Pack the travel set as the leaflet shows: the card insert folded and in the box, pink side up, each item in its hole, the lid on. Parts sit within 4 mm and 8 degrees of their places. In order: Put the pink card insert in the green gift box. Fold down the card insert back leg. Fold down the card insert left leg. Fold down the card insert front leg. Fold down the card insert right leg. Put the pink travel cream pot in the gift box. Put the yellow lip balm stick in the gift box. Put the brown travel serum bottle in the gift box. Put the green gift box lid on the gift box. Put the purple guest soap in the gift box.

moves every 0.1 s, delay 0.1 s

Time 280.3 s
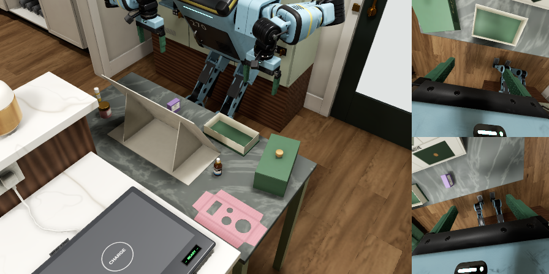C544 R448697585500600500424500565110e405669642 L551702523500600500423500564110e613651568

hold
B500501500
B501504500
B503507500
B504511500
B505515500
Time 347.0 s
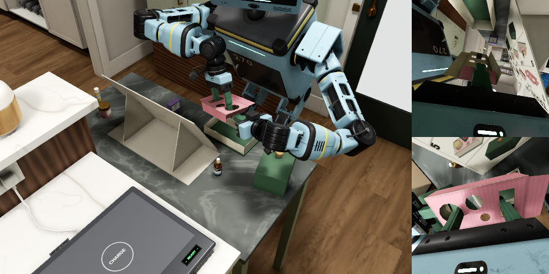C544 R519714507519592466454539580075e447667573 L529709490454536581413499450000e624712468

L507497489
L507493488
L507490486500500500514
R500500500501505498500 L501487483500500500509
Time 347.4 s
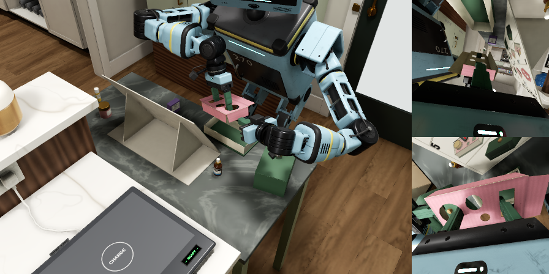C544 R519714507519592466454539580075e447666573 L532708484453536581413499450000e625710468

R500500500502511496500 L495486481499501501500
R500500500504518493500 L493490487496503506500
R500500500505524491500 L495495494493505512500
R500500500506531489500e500497501 L496497498491507514500
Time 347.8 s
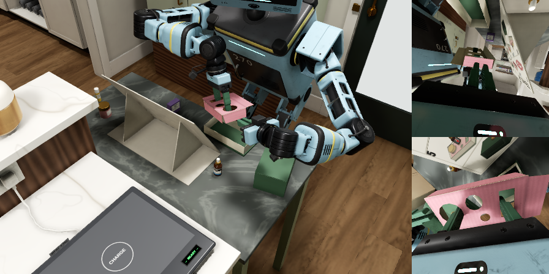C544 R519714507519592466470538587075e447667573 L531702477454537581412494452008e621708466

R500500500507537487500 L496497498491507514500e493499498
R500500500508541485500 L495496498491507515500
R500499500508542484500 L496497498491507515503
R500500500509543484500 L496498498491507515500
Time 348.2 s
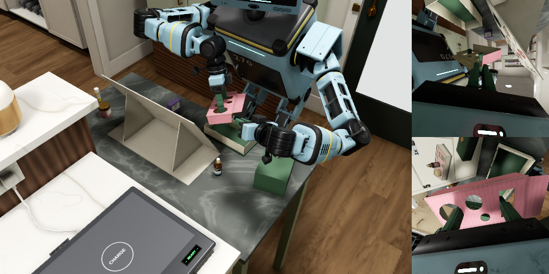C544 R519714507519592466526529592075e447666573 L529701476454538580412469464008e617709465

R500500500509544483500e500497501 L496497498491507514500
R500500500509544484500 L495497498491507514500
R500500500509543484500 L495497498491507515500
R500500500509543484500 L496498499491507514500
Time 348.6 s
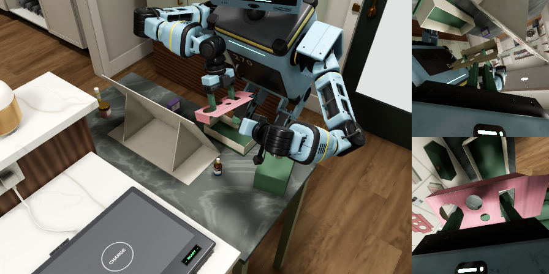C544 R519713507519592466582504557075e447665573 L527699475454539580418446479011e614710465

R500500500508544484500e501496501 L496497498491507514500
R500500500508544484500 L496497498491507515505
R500500500509544484500 L496497498492507515503
R500499500509543484500 L495496498491507514500
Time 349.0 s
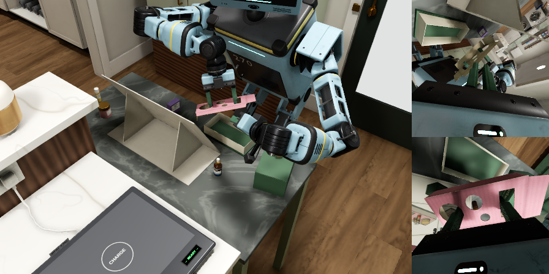C544 R519714507519592466596475486075e447664573 L525698474454540579433425499015e609711465

R500500500509541485500e501496500 L495497499491507514500
R500500501507536486500 L496497498491507515500
R500500500506530489500 L496497498491507515500
R500501500505522492500 L496497498491507514500
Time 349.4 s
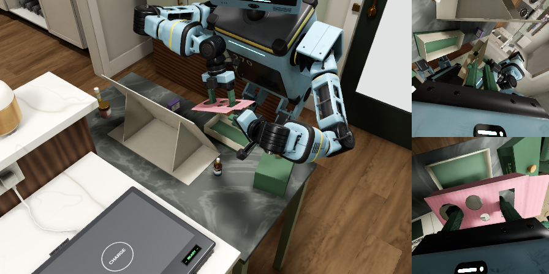C544 R519713507519592466569463438075e447663574 L523697474454540579450415514014e607711466

R500500500503515495500 L496496498491506514505
R500500500501507497500 L496497498492507514500
L495498500492507513497
L492502506495504509500
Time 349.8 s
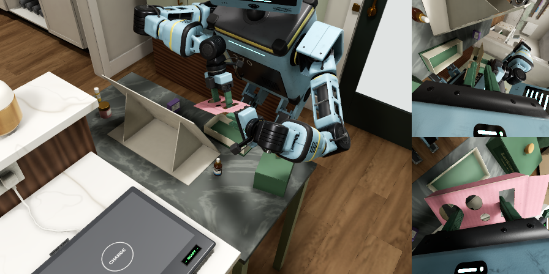C544 R518714507519592466548461422075e447663574 L522695473453541579471409530019e603712466

L490507514498501503500
L490510517
L491509516
L494506512
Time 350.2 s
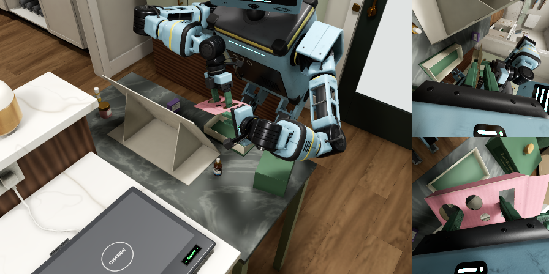C544 R518714507519592466548461422075e447663574 L517698478453541578479409536016e601716467

L496503507
L498501503
hold
hold
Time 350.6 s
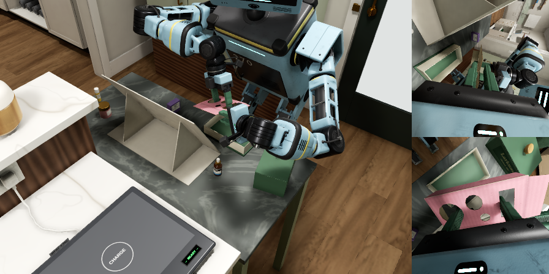C544 R518714507519592466548461422075e447663574 L516699481453541578479409535016e601717468

L497501505500500500503
L493503510500500500496
L492505512
L493505512499500500490
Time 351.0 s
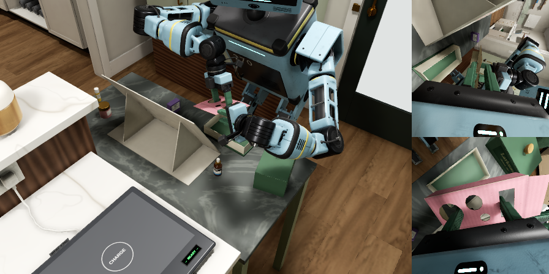C544 R518714507519592466548461422075e447663574 L514700483453541578479409535019e600717468

L493506511
L494506511e499502501
L496504508
L497502504
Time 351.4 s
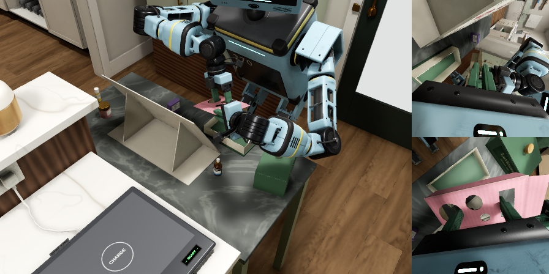C544 R518714507519592466548461422075e447663574 L511703489453542578479409536008e599719469

L498502502
L499501501501501500503
L500500500500501500503
L501500500500500500489
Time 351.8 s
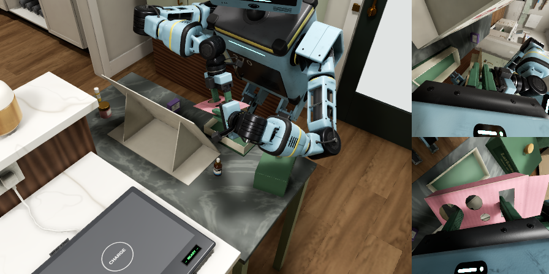C544 R518714507519592466548461422075e447663574 L510703489453541578479409536011e598720469

hold
R500500500500501500500 L500500500
R500500500500501500500
L500500500501499498500
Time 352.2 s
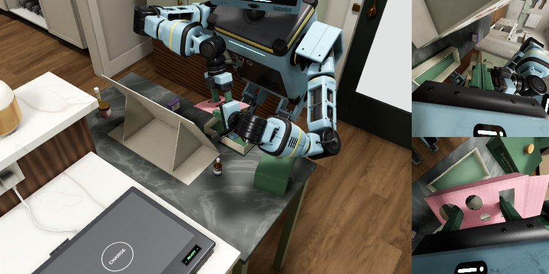C544 R518714507519592466548461422075e447663574 L510703489453541578479409536000e598720469

L500501500502497495500
L501502499504496493500
L501502499506495491500
L501502499507493488500
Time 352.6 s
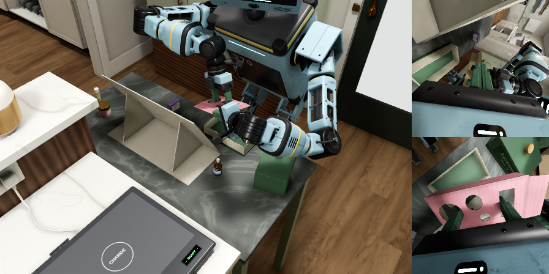C544 R519714507519592466548461421075e447663574 L510704489454541578470409530000e599719469

L501502499507493487500
L501503500508492486500
L502503500508492485500
L502503499508492486500
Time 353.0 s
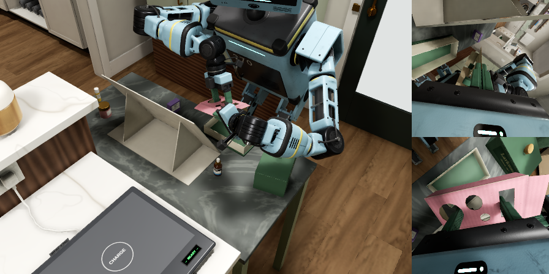C544 R519714507519592466548461422075e447663574 L511705489453541578450415515000e601718468

L502502500508492486500
L502503500508492485500
L502502500508492485500
L502502500508492486500
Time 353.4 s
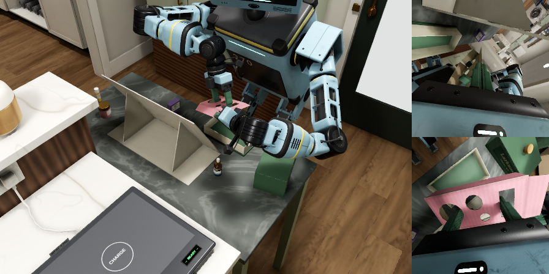C544 R519714507519592466548461422075e447663574 L512706489453542578432427498000e603717468

L502502500508492486500
R500500500 L503502500508492485500
L503502500508492485500
L503502501508492486500
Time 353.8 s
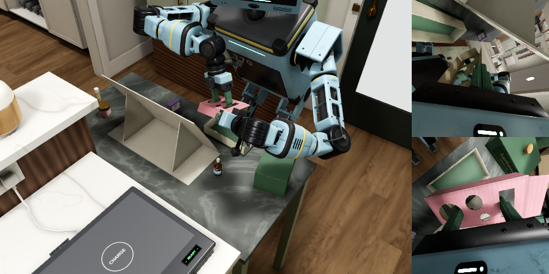C544 R519714507520592466548460422075e447663574 L513707489453541578419445481000e605716467

L503502501508493486500
L503502501508493485500
L503501501508492485500e507492497
L503501501508492485500
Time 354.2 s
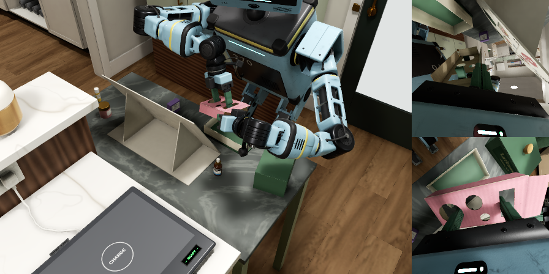C544 R519714507519592466548461421075e447663574 L514708489453541578412467465000e607715467

L503501501507493485500
L503501501507493486500
L502501502507494488500
L502501501504496491514
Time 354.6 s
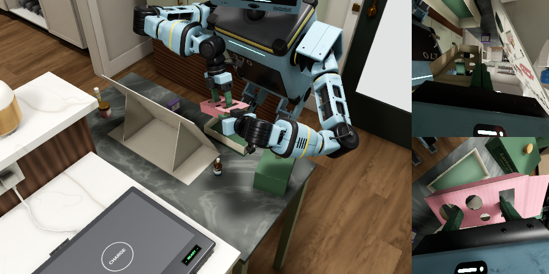C544 R519714507520592466548461421075e447663574 L515708490453541578413490453000e610713466

L501500500501498495500
hold
L500500500500500500500
L502502500
